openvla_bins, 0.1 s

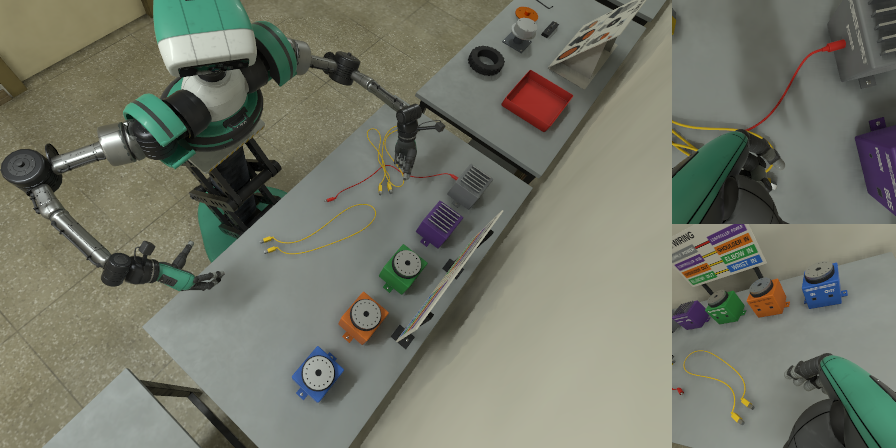R -362 99 1048, 36 -39 85, 68 73 4, 96, tips 15 -12 123, 21 106 124, 4 106 125, -13 107 122, -28 104 102. L 248 -168 1330, -13 98 17, -27 13 -95, 45, tips 15 -5 126, 15 -86 125, 7 -44 74, -10 -40 66, -21 -39 60. Base. Camera 1207, 9 -43 -90

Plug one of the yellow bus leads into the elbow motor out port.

128 128 128 128 128 128 255 128 128 128 128 128 128 128 128 128 128 128 128 128 128 128 116 134 124 129 138 138 102 128 125 128 128 131 128 128 128 128 128 128 128 128 128 128 128 128 128
